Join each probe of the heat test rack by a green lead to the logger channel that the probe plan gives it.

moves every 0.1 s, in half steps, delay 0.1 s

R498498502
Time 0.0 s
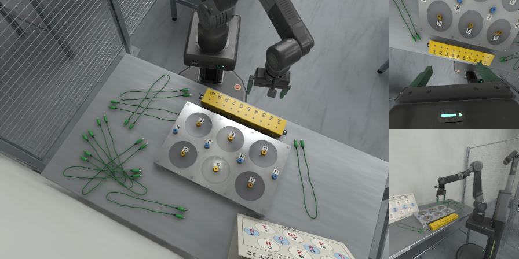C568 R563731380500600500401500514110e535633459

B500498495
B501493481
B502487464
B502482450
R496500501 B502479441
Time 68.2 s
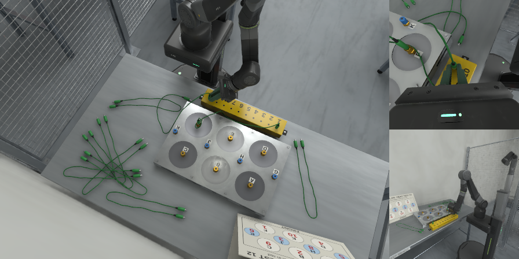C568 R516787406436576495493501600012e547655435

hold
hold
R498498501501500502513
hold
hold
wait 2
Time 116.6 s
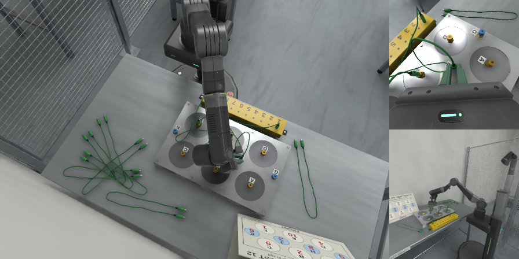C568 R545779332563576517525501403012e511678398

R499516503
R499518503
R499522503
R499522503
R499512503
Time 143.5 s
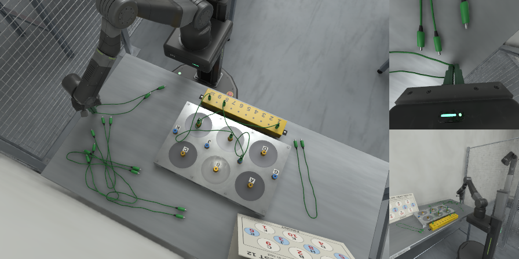C568 R382799395500600500405500467003e437672427

R501500502500500500522
hold
hold
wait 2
R503498501
R503490501
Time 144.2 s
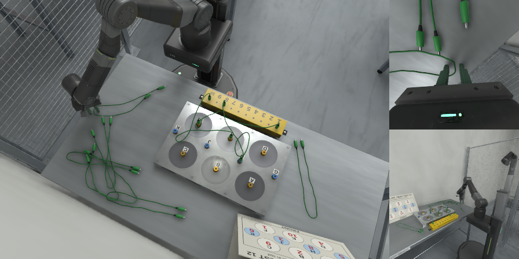C568 R382799395500600500405500467025e437673427

R503466501497500503500
R507440501494500507500
R518414505494504505500
R528408509496510502500
R536434512501524493500
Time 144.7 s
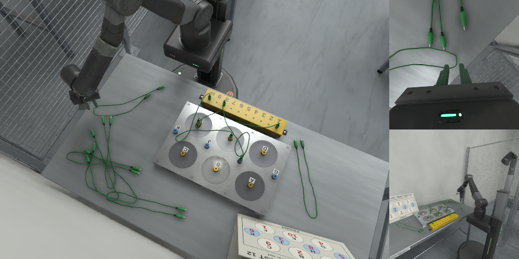C568 R384784396497600496405496470025e443664432

R539468513506536484500
R534488513510540483500
R534494513512542482500
R534496513513542481500
R534496513515540480500
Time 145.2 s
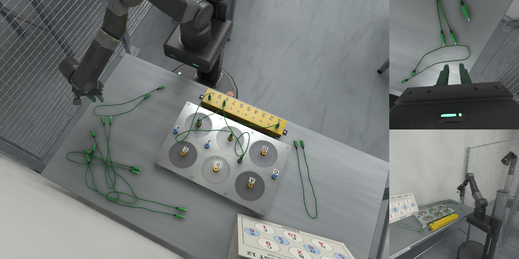C568 R395777399513599503401513509025e447658435

R534496513516538482500
R535496515519538483500
R535496515520538482500
R534498513520538482500
R534498513523538483500
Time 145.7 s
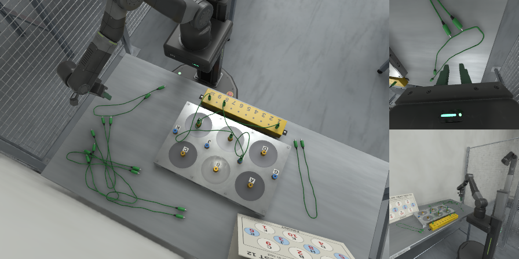C568 R403777402531595512413523544025e445660434

R534496513526536484500
R536496512526534484500
R535498515528534483500
R535496515529532482500
R534496513530530484500
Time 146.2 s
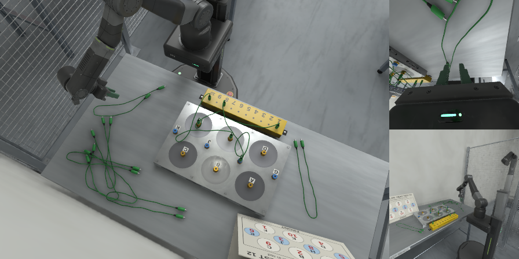C568 R412776406550584520437519576025e442664431

R537498514533530485500
R540498517533526485500
R545502517527514486500
R546504519518504487500
R538506516512500492500
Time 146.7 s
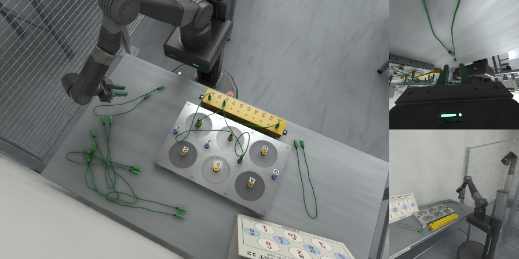C568 R424776411567568531457502590025e440670427

R526508510506498495500
R517506508505498496500
R509504505
hold
R503500501
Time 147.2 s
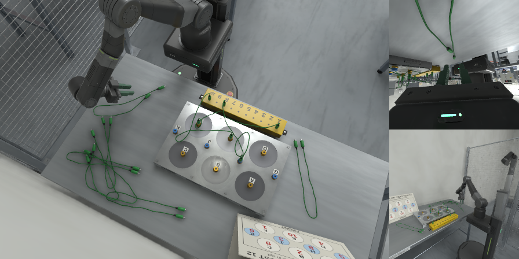C568 R428778412569564534456500590025e441671425

hold
R503498501
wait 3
R520490511501498497500
R541482523
R563482533496502502500
R578490537492506506500
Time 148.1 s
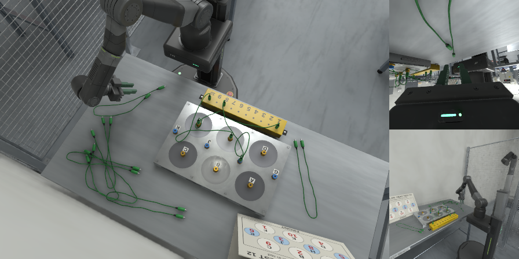C568 R434776415569564534455500589025e445665428

R579506539493508508500
R570524534496508506500
R546538523500504500500
R520542511505502496500
R506536504506500495500
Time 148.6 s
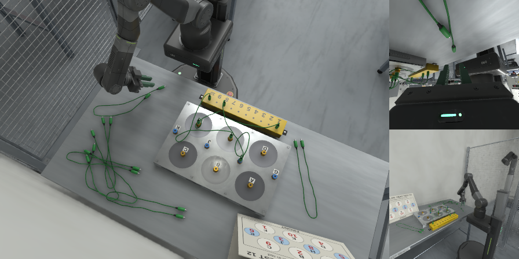C568 R451782424569567528460502592025e449662428

R503524501505500496500
R503512501
R502506504
hold
hold
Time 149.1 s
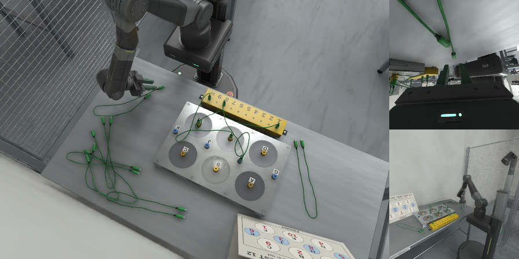C568 R452787424570564530460500592025e447665426

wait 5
R511506504
R522516510
R533530514
R535538515
R525532511
